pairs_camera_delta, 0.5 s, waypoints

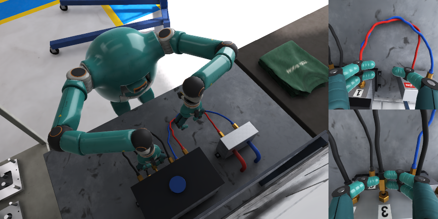R -45 224 902, 12 54 83, 86 -48 19, 9, tips 0 -16 130, 12 9 130, -12 12 130. L 107 56 929, 4 56 83, 87 -43 24, 33, tips 0 26 130, 12 -24 130, -12 -24 131. Base. Camera 998, -5 -52 -86

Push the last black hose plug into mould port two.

R: position x=+7 y=+9 z=-6 rotation rx=+0.1 ry=+0.2 rz=+0.4 grip=-9 thumb thumb_x=+0 thumb_y=+15 thumb_z=-8 index index_x=+0 index_y=-13 index_z=-8 middle middle_x=+0 middle_y=-14 middle_z=-9 | L: position x=+0 y=+0 z=+0 thumb thumb_x=+0 thumb_y=+0 thumb_z=+0 index index_x=+0 index_y=+0 index_z=+0 middle middle_x=+0 middle_y=+0 middle_z=+0 | base forward=+0 left=+0 turn_left=+0.0
